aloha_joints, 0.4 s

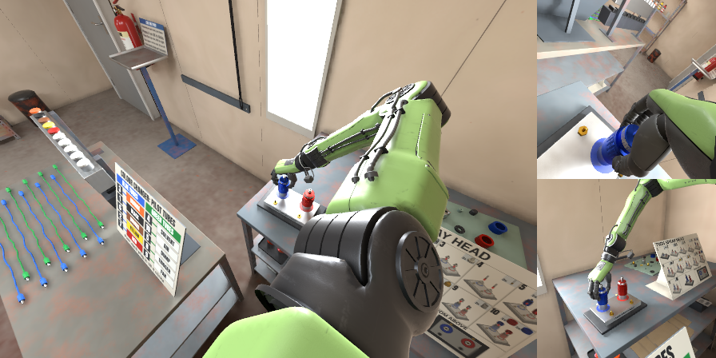R joints -53 92 90 6 80, 368 -506 940, 1 -4 -100, 97 23 0, 37, tips 14 19 124, 24 71 125, 6 71 125, -10 41 62. Torso joints 836. Base. Head -52 50. Camera 97 -61 1586, 40 -51 -77, -79 -61 0
[-0.926, 1.603, 1.575, 0.104, 1.389, 0.39, 0.014, 0.019, 0.124, 0.024, 0.071, 0.125, 0.006, 0.071, 0.125, -0.010, 0.041, 0.062, 0.836, 0.000, 0.000, 0.000, -0.909, 0.873]

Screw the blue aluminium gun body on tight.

[-0.934, 1.603, 1.623, -0.043, 1.624, 0.23, 0.016, 0.034, 0.122, 0.022, 0.063, 0.123, 0.006, 0.063, 0.122, -0.010, 0.041, 0.058, 0.836, 0.000, 0.000, 0.000, -0.909, 0.873]
